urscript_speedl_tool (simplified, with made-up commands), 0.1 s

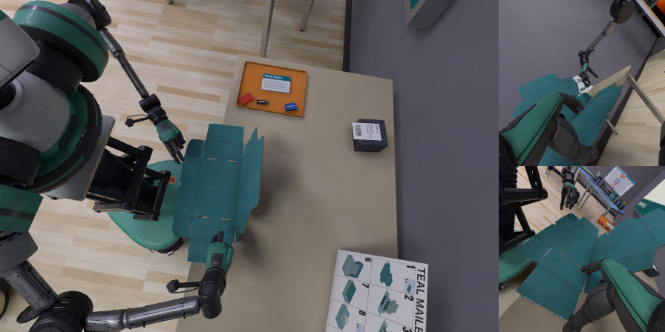R -63 882 -5, 0 100 0, 10 0 99, 96, tips 15 -12 123, 24 103 125, 6 107 126, -10 40 66, -21 39 60. L -236 927 360, 35 76 -55, -42 65 63, 74, tips 15 -2 124, 23 -91 125, 6 -91 125, -10 -40 66, -22 -39 60. Base. Camera 1756, 5 94 33, 100 -5 0

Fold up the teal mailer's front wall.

right: speedl(in_tool([0.053, 0.226, 0.048, 0.01, 0.04, -0.03]), a=5)
right: rq_move(0)
right: set_thumb([0.000, 0.000, 0.000])
right: set_index([0.000, 0.000, 0.000])
right: set_middle([0.000, 0.000, 0.000])
right: set_ring([0.000, 0.000, 0.000])
right: set_little([0.000, 0.000, 0.000])
left: speedl(in_tool([0.070, -0.026, 0.058, 0.38, -0.04, -0.01]), a=5)
left: rq_move(92)
left: set_thumb([0.000, -0.033, 0.000])
left: set_index([0.000, 0.034, 0.006])
left: set_middle([0.000, 0.043, 0.000])
left: set_ring([0.000, 0.000, 0.000])
left: set_little([0.000, 0.000, 0.000])
set_base([0.000, 0.000, 0.00])
